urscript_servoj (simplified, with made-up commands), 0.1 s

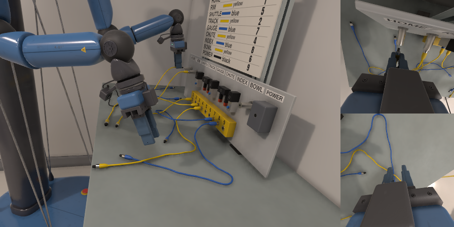R joints -3 -1 101 -1 -75 3, 526 -199 107, 43 0 -91, 0 -100 0, 26. L joints 28 9 108 0 -106 0, 462 421 189, 16 9 -98, 48 -88 0, 11. Torso joints 789. Base. Camera 652 -641 362, -17 91 -38, 97 23 12
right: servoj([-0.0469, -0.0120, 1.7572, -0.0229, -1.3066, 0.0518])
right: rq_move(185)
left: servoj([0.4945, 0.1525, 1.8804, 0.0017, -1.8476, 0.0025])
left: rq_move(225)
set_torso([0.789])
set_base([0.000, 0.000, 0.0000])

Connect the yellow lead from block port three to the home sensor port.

left: servoj([0.4920, 0.1674, 1.8490, -0.0009, -1.8353, 0.0039])
left: rq_move(255)
set_base([0.000, 0.000, -0.0001])
